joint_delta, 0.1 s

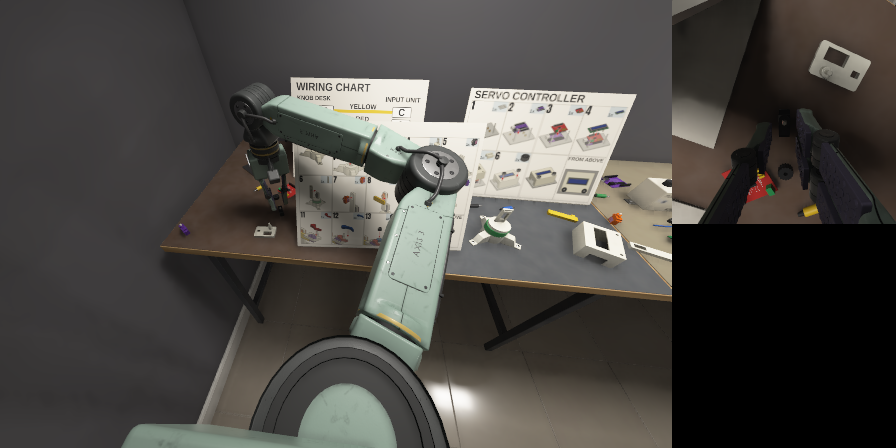R joints 25 100 -79 98 -79 99 -131, 685 216 59, 0 0 -100, -45 89 0, 22. Torso joints 574. Base. Camera 234 8 482, 66 7 -75, 10 -99 0

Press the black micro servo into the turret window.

R502490489508490490503500 B500500500
